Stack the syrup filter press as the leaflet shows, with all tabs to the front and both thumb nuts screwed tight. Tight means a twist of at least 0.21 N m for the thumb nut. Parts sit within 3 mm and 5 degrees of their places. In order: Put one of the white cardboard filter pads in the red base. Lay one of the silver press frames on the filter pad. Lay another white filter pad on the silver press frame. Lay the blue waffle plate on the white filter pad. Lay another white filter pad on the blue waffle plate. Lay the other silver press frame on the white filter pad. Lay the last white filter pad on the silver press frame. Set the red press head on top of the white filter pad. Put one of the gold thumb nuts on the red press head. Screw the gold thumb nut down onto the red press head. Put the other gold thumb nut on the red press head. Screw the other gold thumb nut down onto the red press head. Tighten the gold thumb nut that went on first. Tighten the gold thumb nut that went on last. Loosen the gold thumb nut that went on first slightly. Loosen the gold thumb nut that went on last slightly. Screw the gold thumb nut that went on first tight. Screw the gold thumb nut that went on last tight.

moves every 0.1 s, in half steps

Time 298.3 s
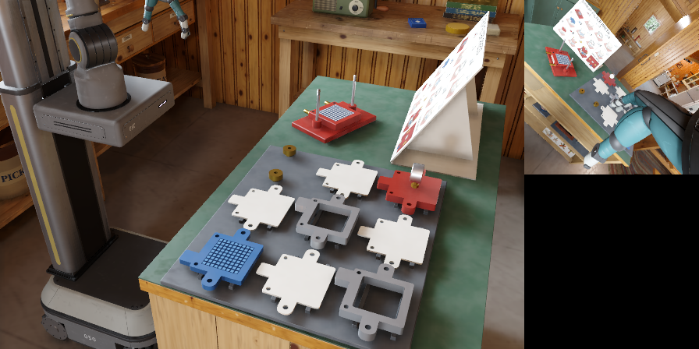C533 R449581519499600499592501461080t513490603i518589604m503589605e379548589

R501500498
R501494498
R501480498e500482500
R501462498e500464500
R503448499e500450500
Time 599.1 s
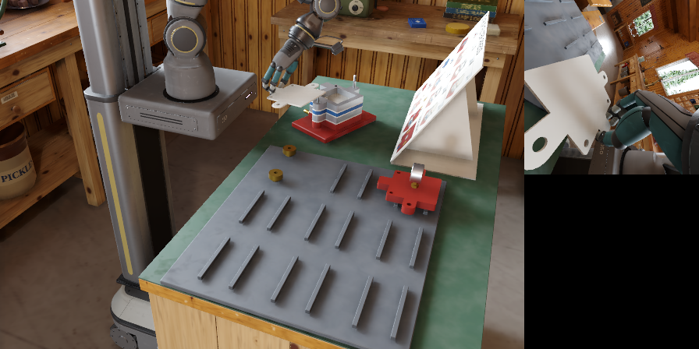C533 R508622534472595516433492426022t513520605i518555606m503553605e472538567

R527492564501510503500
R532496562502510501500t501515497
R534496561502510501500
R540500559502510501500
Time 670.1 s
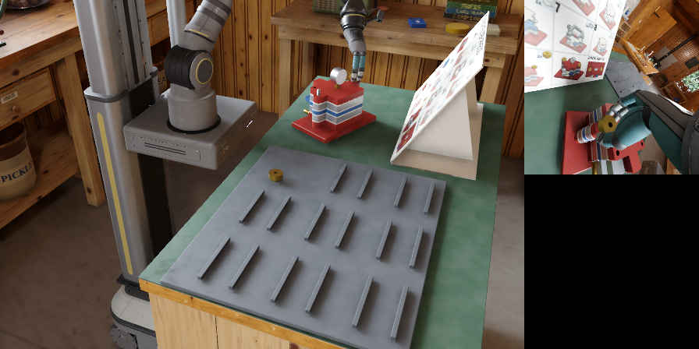C533 R562628570499600501495501400029t513518605i517560605m502560606e482573598

Rt500492500i500509500m501511499
Ri500506500m501508499
Rm501504500
hold
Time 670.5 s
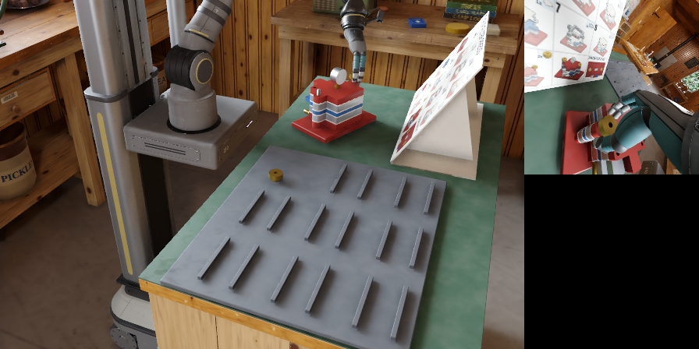C533 R562628570499600501495501400045t513511605i517568605m504569605e482573598

Rm500499500
R499498497500498500500
R499498497500488500500
R499498497500474500500
R501500498500454500500
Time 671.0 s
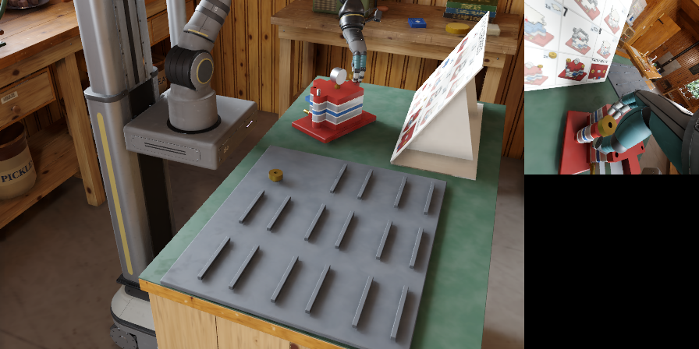C533 R562628570499600501504501400045t513510605i517568605m503568605e480572598

R500500500500438500500
R498500499500424500500
R498500499500416500500
R498500499500410500500
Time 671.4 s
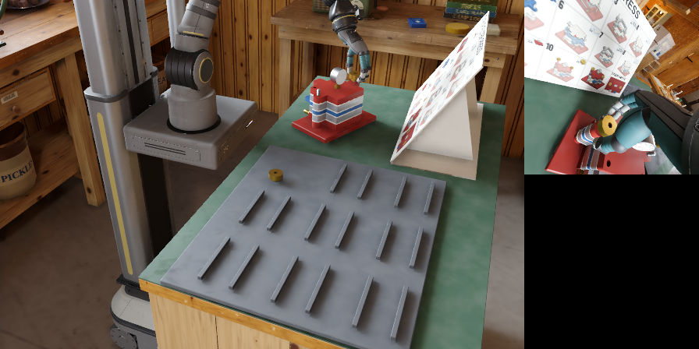C533 R562628570498600500541501409045t513510605i517568605m503568605e472565590

R499500502502408501500
R497500501503406499500
R497500501503406499500
R496500498501408498500
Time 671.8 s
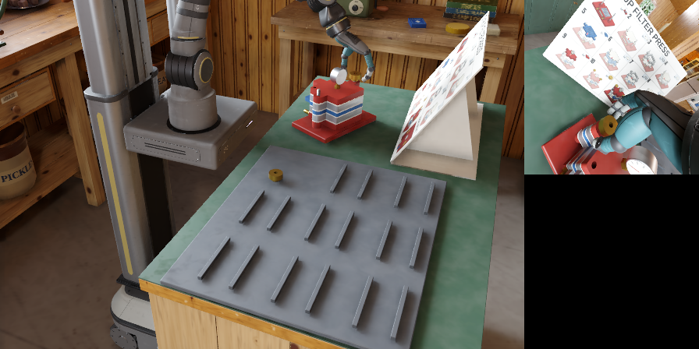C533 R562629571498600500583501444045t513510605i517568605m503568605e463559575

R496500498500408500500
R496500498500412500500
R499498497500416500500
R500498496500418500500
